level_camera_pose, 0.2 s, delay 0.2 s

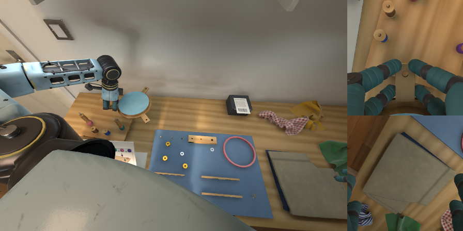R 542 427 5, 0 100 0, -52 0 85, 112, tips 19 -66 131, 19 66 131, -19 66 131, -19 -66 131. L -300 512 384, -32 95 -4, -12 1 99, 7, tips 19 11 130, 19 -12 129, -19 -18 131, -19 18 131. Base. Head 29 57. Camera 709, 0 84 54, 100 0 0
R635607251500600500448500585112t500500500i500500500m500500500r500500500 L425628346468595496488501599007t500500500i500500500m500500500r500500500 B500500500 E500500

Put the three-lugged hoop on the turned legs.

R635607251500600501448499585112 L402628346469595491473501596000t500497499i500505499m500510496r500490496 E500499
